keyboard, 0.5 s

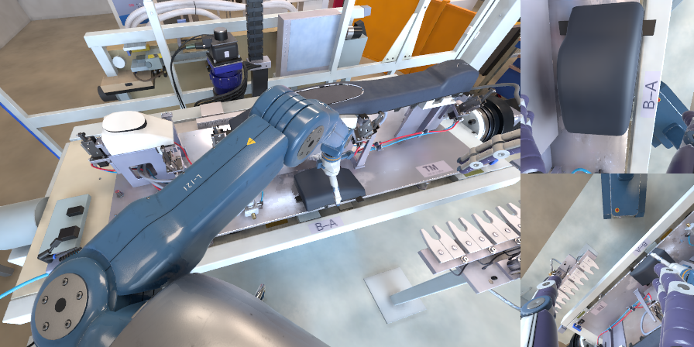R 426 294 218, 0 100 0, -87 0 49, 126, tips 0 -75 146, 12 74 147, -12 74 147. L 228 644 477, 9 99 9, 25 6 -97, 126, tips 0 102 126, 12 -102 128, -12 -101 129. Camera 748, -1 78 62, 100 1 0

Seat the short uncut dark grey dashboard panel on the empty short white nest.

L> d20 f45 w16 i12 j3 thumb 0 -4 3 index 0 4 2 middle 0 4 3
